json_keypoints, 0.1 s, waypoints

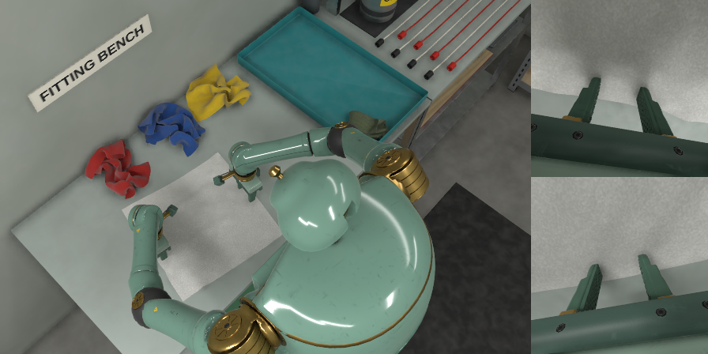R 481 -141 773, 0 -1 -100, 99 -17 0, 48. L 535 178 773, 0 0 -100, -99 17 0, 48. Base. Camera -127 427 2330, 34 -36 -87, -73 -69 1
{"right": {"points": [481.0, -140.0, 893.3, 447.6, -135.0, 773.2, 514.6, -146.7, 773.3]}, "left": {"points": [534.9, 178.4, 893.3, 501.8, 184.1, 773.2, 568.6, 172.7, 773.4]}, "base": [0.0, 0.0, 0.000]}

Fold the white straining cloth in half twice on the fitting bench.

{"right": {"points": [481.0, -139.7, 890.4, 450.5, -135.2, 770.3, 512.5, -146.1, 770.6]}, "left": {"points": [535.4, 178.8, 890.7, 504.6, 183.5, 770.6, 566.4, 173.0, 770.7]}, "base": [0.1, 0.0, 0.000]}
